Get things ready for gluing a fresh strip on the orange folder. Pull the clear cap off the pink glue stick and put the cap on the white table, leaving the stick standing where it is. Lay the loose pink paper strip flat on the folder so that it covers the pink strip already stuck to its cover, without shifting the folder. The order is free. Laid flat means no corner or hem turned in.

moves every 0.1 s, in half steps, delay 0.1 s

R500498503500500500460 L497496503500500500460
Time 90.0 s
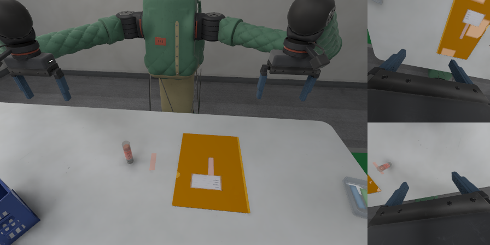C539 R399580379500600500401500510110e326577468 L569578373500600500401500510110e641574462

R503500500497496497460e503498497 L486498501498504501460e489498486
R506504498493488495460e494486505 L469500500498510501460e487484487
R510510497489482493460e486482511 L448504499497518503460e484472480
R515514496486474489479e481484515 L428506497495526504468e477464478
R518518493483470485500e486500514 L417510496495530504500e474464475
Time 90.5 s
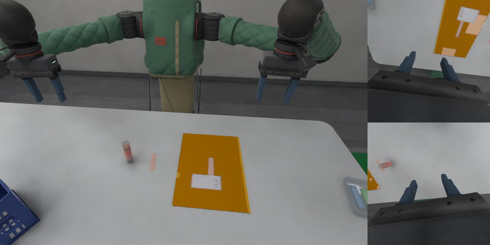C539 R401582378504600495400504500055e324574471 L561579372499600499402499520053e640571461

R518518490481470487500e494520508 L411510495494530505500e462478464
R522516489481470487500e494528508 L408508495495532507500
R522522492483470485500 L409516497495532507500
R522516492483470485500 L411510495494532505500
R521516494481470487500 L411510495494532505500
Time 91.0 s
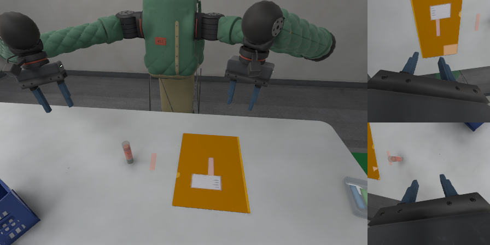C539 R407588375519597483405514471055e320577475 L538583370493600496412496547050e633566454

R521516494483470488500e503542500 L411510495495532507500
R523516494483470488500e504554502 L409512497495532507500
R523518494483470485500e506550501 L414512496494530505500
R522516495483470485500 L414510496494530505500
R522514495481470487500 L412512497495530504500e442512460
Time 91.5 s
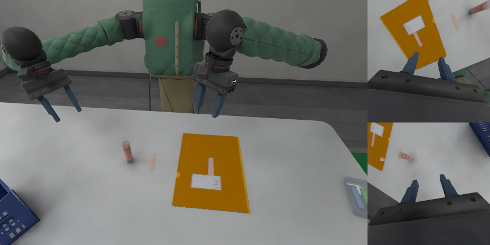C539 R412593372536590476419518444055e318588478 L515586368487599494429495571050e621569444

R525514495483470488500 L411512498495532507500e439512460
R523516494484470487500 L411512498495532507500e438512463
R525516495483470485500 L412512497494532505500
R525518495481468487500 L412512494494532505500
R523512497481470487500 L412508494495532507500
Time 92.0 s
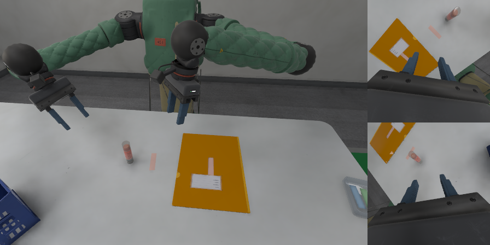C539 R418598371554581475440516422055e318597480 L491590367481598494453496588050e606571435

R524516498481470487500 L412510497495532507500
R523516497483470485500 L412510497494532505500
R525514495484470487500e516526492 L413516498494530505500e428516471
R525514495483470488500e524536488 L413526498495528507500e429518473
R529522497483470488500e530546486 L426538498497524505500e434530479
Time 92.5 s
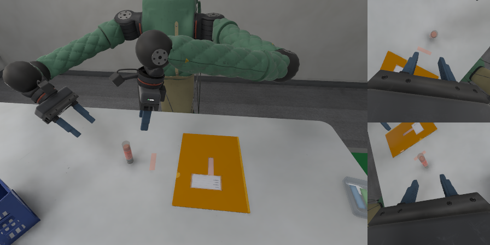C539 R424603369569570480466508406055e321605480 L467595365475597496480499598050e590574427

R536540497486472489500 L442552498497518503500e443556484
R537542495490482490500 L462550498497510503500
R532536498495492497500 L482540500
R518522500 L496520501
R510508502 L498506504
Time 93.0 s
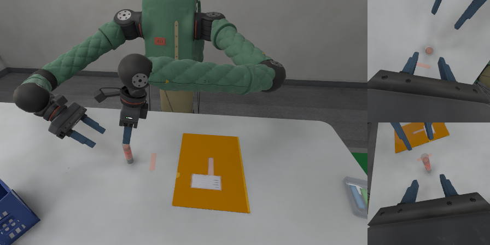C539 R432613368576563487483500402055e326615478 L456607365473596498492500600050e579583424

R504500502500500500500
hold
L503498500
hold
hold
hold
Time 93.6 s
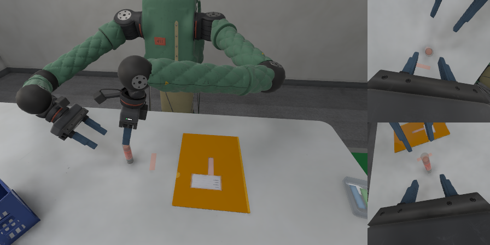C539 R432614368576563487483500402055e327616478 L455607365473596497491500600050e579583424

hold
R503494503 L503494503
R504492505 L504492505
R503494503
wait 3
Re501492494
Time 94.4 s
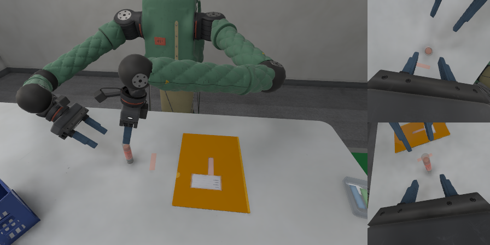C539 R433613368576563487483500402055e327616478 L455607365473596497491500600050e579583424

R504496502e492470494
Re488458494
Re488456494
Re492468496
hold
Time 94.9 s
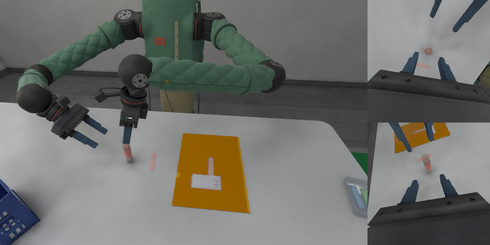C539 R433613368576563487483500402055e323607478 L455607365473596497491500600050e579583424

hold
R501498502
hold
hold
R523512499 L500510500
R545530495e528520477 L497524500
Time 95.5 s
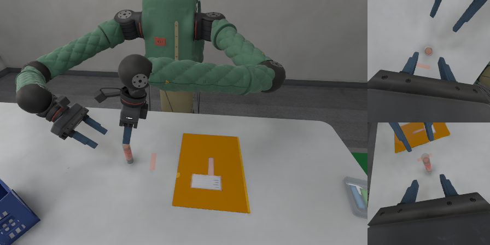C539 R433613368576563487483500402055e322605478 L455607365473596497491500600050e579583424

R563546492e539526468 L494534499
R571550489e545530466 L493534501
R568548491e546532468 L491532502
R556540493e541528471 L491528502
R545532495e535524477 L491524502
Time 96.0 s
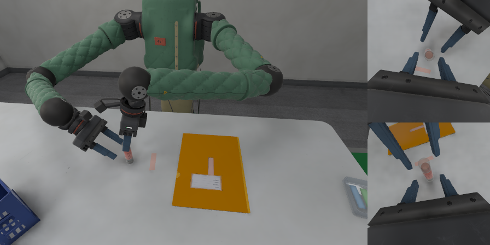C539 R448625365576563487483500402055e330610472 L454615365473596498491500600050e578588424

R539526497e532520479 L494520502
R522514498 L498510501
hold
hold
hold
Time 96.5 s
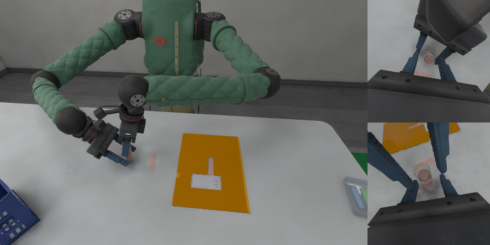C539 R455631364576563487483500402055e334613469 L452620364473596497491500600050e577590424

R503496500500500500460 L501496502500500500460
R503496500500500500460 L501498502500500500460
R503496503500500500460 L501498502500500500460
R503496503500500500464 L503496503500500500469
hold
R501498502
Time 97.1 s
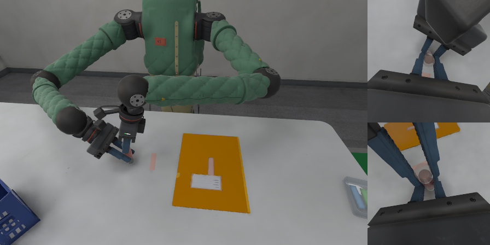C539 R455631364577563487483500402023e334613469 L452620365473596498491500600024e577590424

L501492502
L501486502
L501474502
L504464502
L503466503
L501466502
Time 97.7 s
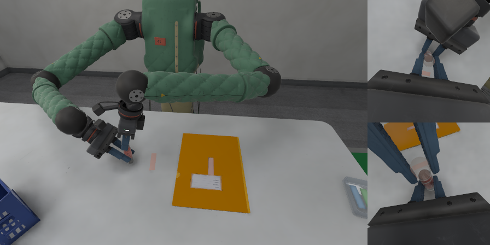C539 R455631364577563487483500402023e334613469 L452616365473596497491500600025e577588423

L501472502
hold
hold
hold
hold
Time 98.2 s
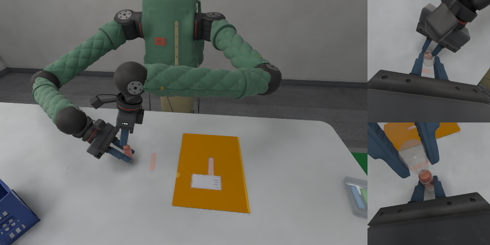C539 R455631364577563487483500402023e334613469 L452611365473596498491500600026e576586423

R501498502500500500532
hold
L501496502
hold
hold
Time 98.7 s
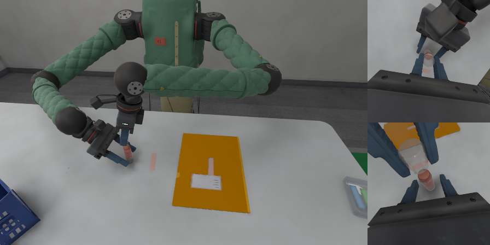C539 R455631364577563487483500402055e334613469 L452611365473596498491500600024e576586423

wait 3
R500494503 L503498503500498500500
R484482505 L504498512500492500500e500502500
R465466508 L507496525500484500500e511504504
R446448513498502501500 L509494536498476501500e518508506
R430438518501504504500 L511496545500468500500e518508506
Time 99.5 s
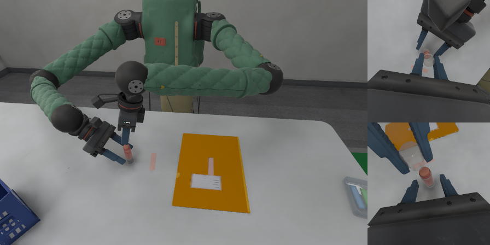C539 R451628365577563487483501402055e332612471 L453611367473596496485500599024e578585424

R423438529503510510500 L515498550500464500500e522510508
R421438536507518515500 L513496551501464502500e522508508
R422442543508524519500 L514500548501464502500
R420444547509526521500 L515502547500464500500
R423446548511526522500 L513512541500464500500
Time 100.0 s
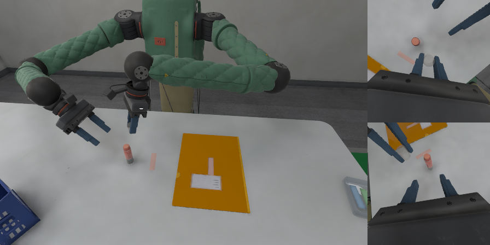C539 R431613373568571480470502405055e318599481 L456611379475596487455500589024e586586426

R424446546509526521500e460444540 L510524531500466500500
R426446545508526522500e465444539 L509540521502466499500
R430448541509524521500 L506550513502464499500
R447462533508518516500 L505560506500464500500
R464474522504512512500 L504566502500466500500
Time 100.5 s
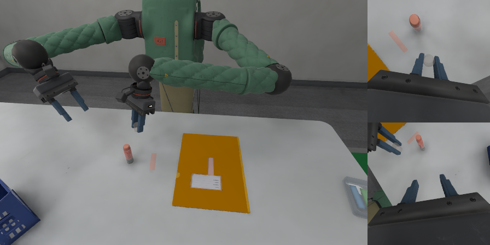C539 R410599385547584472448501415055e306584494 L458620386481596480428500570024e588589427

R485484513502506506500 L503560500500470500500
L503548500498476501500
L504534502
R501496502 L504524502500496500500e498516501
L501510502e496504498
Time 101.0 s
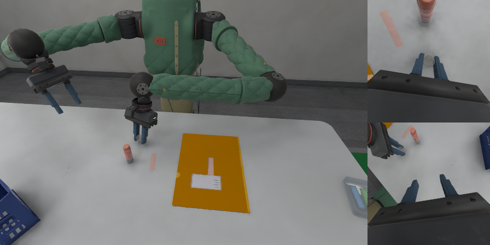C539 R405596387541587471443500418055e304581496 L458635386486596476414500552024e588598429

hold
hold
L501500502
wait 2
L501500502500500500516
hold
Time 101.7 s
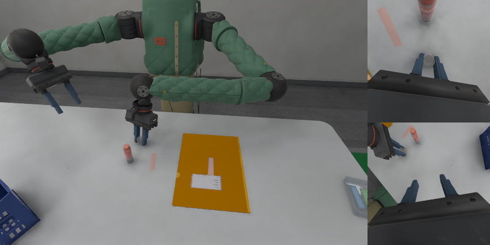C539 R405596387541587471443500418055e304581496 L458636386486596476414500551024e588597428

hold
hold
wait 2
L500486503
L501460502500498500500
L508444491503492500500
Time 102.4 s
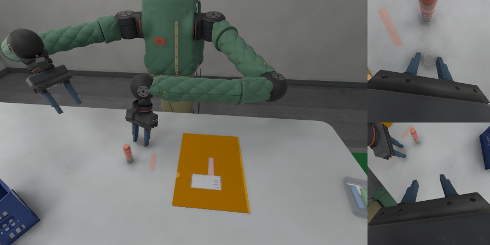C539 R405596387541587471443500418055e304581496 L458635386486596476414500551040e587597428

R503496503 L520444474509480498500
L528462459515472496500
L532480451517466496500
L533496452517466496500
L533498452517464496500
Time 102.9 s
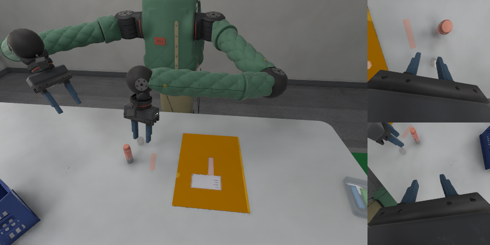C539 R405596387541587471443500418055e304581496 L463625378492598483406498534040e585592427

L533496452516466495500e478496492
L532496453516466495500e478494492
L528500462513472497500
L520504474509480498500
L510506487504488499500
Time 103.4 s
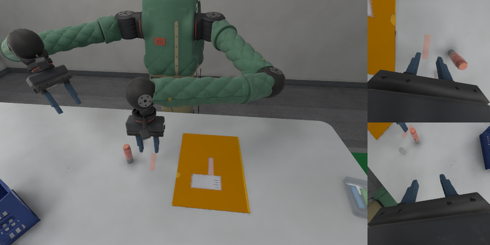C539 R405596387541587471443500418055e304581497 L471626366499600498400499504040e582591425

L505502496
hold
hold
hold
L504518502500500500489
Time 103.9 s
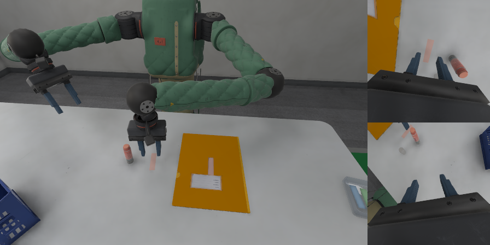C539 R405596387541587471443500418055e304581497 L472627364500600500400500498040e582591425

L504538502
L504544502
L503536503500500500500
L503524503
L501514502
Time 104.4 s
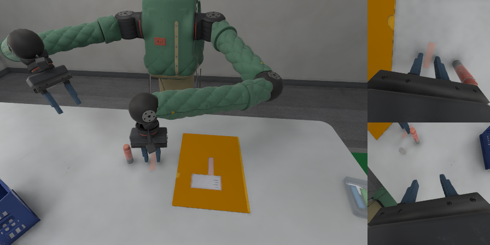C539 R405596387541587472443500418055e304581497 L473635364500600500400500498029e582596426

L501506502
hold
hold
L501504502500500500488
hold
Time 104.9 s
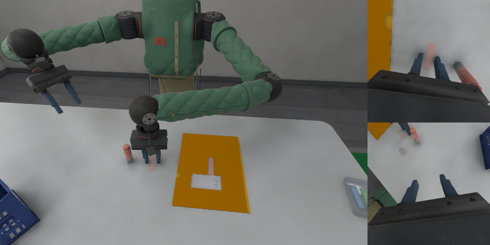C539 R405596387541587471443500418055e304581496 L473637364500600500400500498029e582596426

hold
hold
L501502502
L501484502
L508466501e496482495
L534454498500502500500
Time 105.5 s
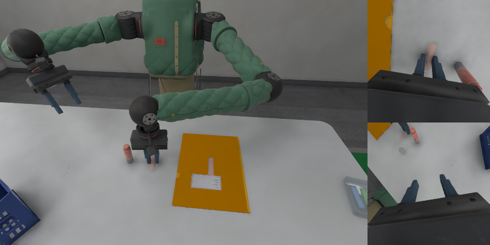C539 R405596387541587471443500418055e304582497 L473636364500600500400500499017e582596426

L563460495500506500500
L586478492500508500500
R504496502 L595492490500508500500
L596498488500508500500
L592500489500508500500e554498525
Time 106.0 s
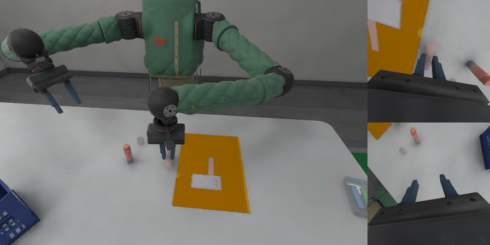C539 R405596388541587471443500418055e304582496 L489629362500600500400500504017e594592430

L589500489500508500500e551494525
L583498491500506500500
R501498502 L565498494500504500500
L546498496500504500500
L523498499
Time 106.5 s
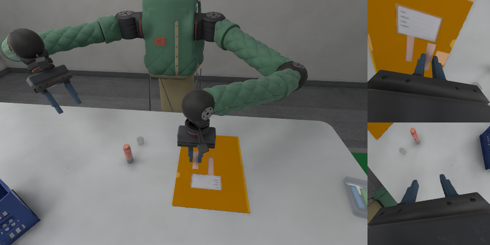C539 R405596387541587471443500418055e304582497 L511629359500600500400500510017e609591437

R501496502 L510498500
hold
hold
hold
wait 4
L523504502
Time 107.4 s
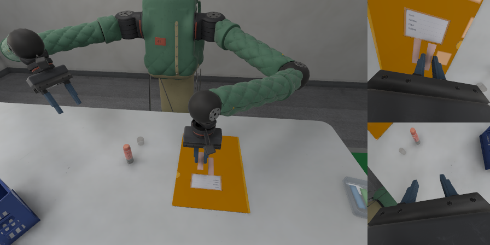C539 R405596387541587472443500418055e304582496 L514630359500600500401500511017e611591438

L544510500
L547514500
L531516500
R501498502 L517520502
L506520501
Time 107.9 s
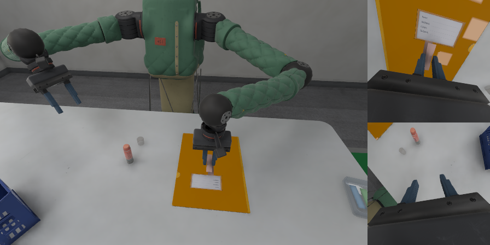C539 R405596387541587471443500418055e304582497 L521633358500600500401500511017e616592442

L501510502
L501502502
hold
hold
L501496502500500500527
hold
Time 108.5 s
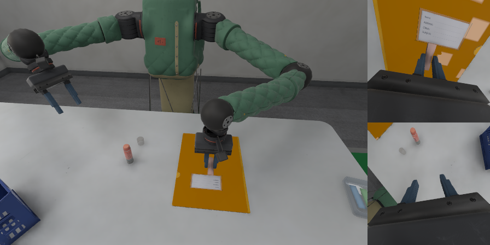C539 R405596387541587471443500418055e304582497 L522636358500600500401500511017e616594442

hold
hold
hold
hold
L501486502
L501464502
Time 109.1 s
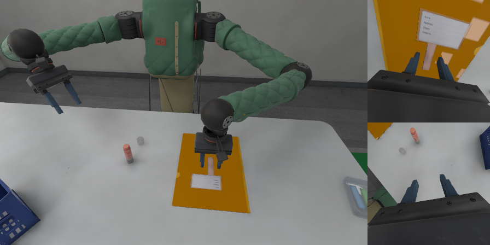C539 R405596387541587471443500418055e304582497 L522636358500600500401500511044e616594442

L501438504e492472491
L500416510
L501402514
L502400522
L505402525e499460496
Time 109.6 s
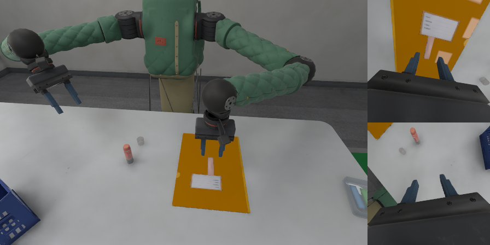C539 R405596387541587471443500418055e304581497 L522619360500600500401500511044e617586442

L506406526e504438499
L505418522e500440497
L504438517e496464495
L502466512
L501484504
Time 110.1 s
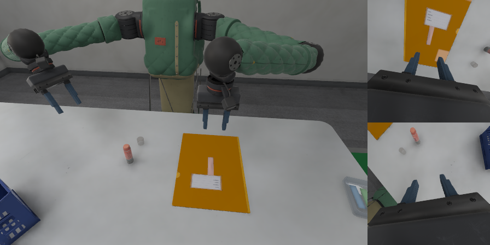C539 R405596388541587471443500418055e304582497 L523598365500600500401500511044e619573442

hold
hold
hold
hold
hold
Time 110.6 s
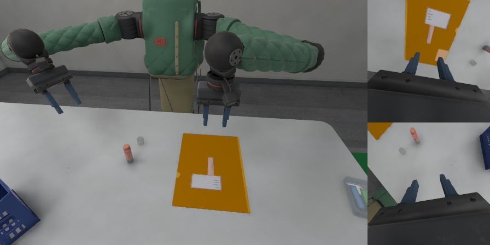C539 R405596387541587472443500418055e304582497 L523596366500600500401500511044e619572442

hold
hold
hold
hold
hold
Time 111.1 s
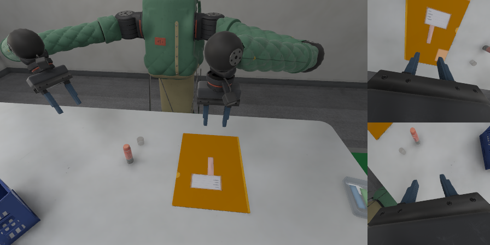C539 R405596387541587471443500418055e304582497 L523596366500600500401500511044e619572442

done
